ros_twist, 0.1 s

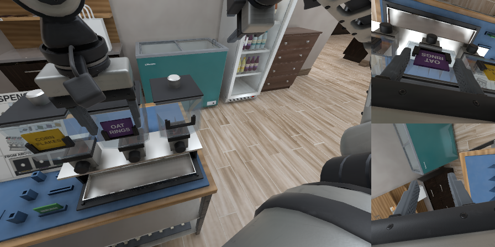R 414 -356 460, 77 -35 -53, -49 21 -85, 50. L 363 -27 323, 10 -2 -99, 26 96 0, 74. Base. Head -31 43. Camera 112 -42 517, 63 -38 -68, -51 -86 0

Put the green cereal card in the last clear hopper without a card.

right_twist: {linear: {x: 0.000, y: 0.000, z: 0.000}, angular: {x: 0.00, y: 0.00, z: 0.00}}
right_gripper: {position: 0.050}
left_twist: {linear: {x: -0.017, y: 0.009, z: 0.004}, angular: {x: 0.00, y: 0.00, z: 0.00}}
left_gripper: {position: 0.074}
cmd_vel: {linear: {x: 0.000, y: 0.000}, angular: {z: 0.00}}
head: {pan: 0.00, tilt: 0.00}
